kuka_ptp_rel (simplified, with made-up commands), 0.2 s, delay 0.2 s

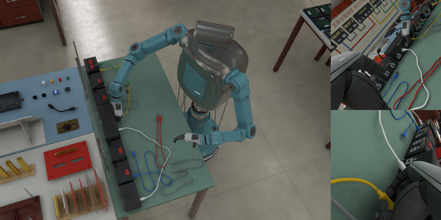R joints 60 34 -71 64 81 -43 -54, 587 -218 18, 21 -17 -96, 38 92 -8, 0, tips 20 36 105, 18 57 107, 6 45 62. L joints 7 36 10 122 73 -77 -32, 420 255 183, 19 -23 -96, -61 73 -30, 96, tips 15 12 123, 21 -106 124, 4 -106 125. Torso joints 347. Base. Camera 1081 770 1795, -37 -40 -84, -77 63 4

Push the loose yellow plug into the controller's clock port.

R: PTP_REL {A1 -0.15, A2 0.20, A3 -0.01, A4 0.27, A5 -0.32, A6 0.53, A7 -0.21}
R: GRIP(0.0)
